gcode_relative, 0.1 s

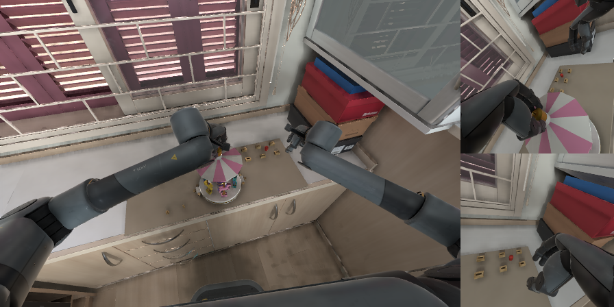R 582 -297 185, 17 26 -95, 84 -54 0, 34, tips 16 22 124, 26 72 125, 6 72 124, -13 40 66. L 536 -14 245, -1 0 -100, -90 44 1, 20, tips 16 -29 123, 25 -65 125, 6 -64 124, -13 -40 59. Base. Camera 126 -9 731, 63 -7 -78, -12 -99 0

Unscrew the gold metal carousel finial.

T1 G91 G1 X0.0 Y0.0 Z0.0 A0.0 B0.0 C0.0 S34.2
T2 G91 G1 X0.0 Y0.0 Z0.0 A0.1 B0.1 C12.0 S4.5
